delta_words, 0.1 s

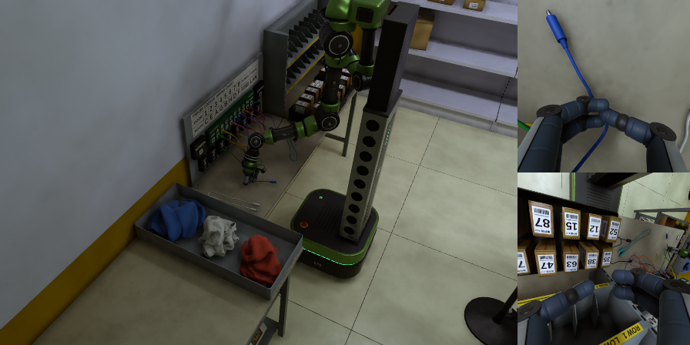R 379 1176 2218, -31 88 -35, -20 -43 -88, 22, tips 0 -20 130, 12 18 131, -12 19 130. L -27 1469 1569, 4 99 11, -48 12 -87, 0, tips 0 3 128, 12 -2 129, -12 -4 130. Base. Camera 1490, 1 67 74, 100 -1 0

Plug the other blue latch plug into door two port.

R right 0 close 1t500500500i500500500m500500500 L right 0 open 18t500523502i500482501m500484500 B500500500
